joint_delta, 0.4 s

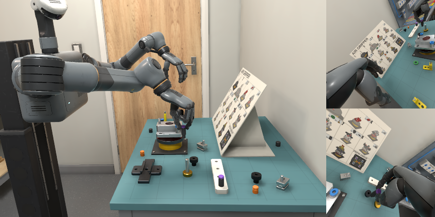R joints 80 77 -82 128 53 -74 90, 568 -173 145, 0 0 -100, 98 -22 0, 1, tips 15 33 123, 24 57 125, 6 45 63, -14 43 57. L joints 17 72 5 127 78 -82 17, 515 291 221, 0 0 -100, -91 43 0, 60, tips 17 -8 124, 27 -84 125, 6 -85 125, -16 -85 121. Torso joints 626. Base. Camera 595 -1046 467, -10 95 -28, 99 9 -6

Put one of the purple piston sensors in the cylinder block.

R553441509597532396602499t507520494i499481492m500500500r500500500 L500500500500499501500499t500500500i501499500m500499500r500500500 B500500500
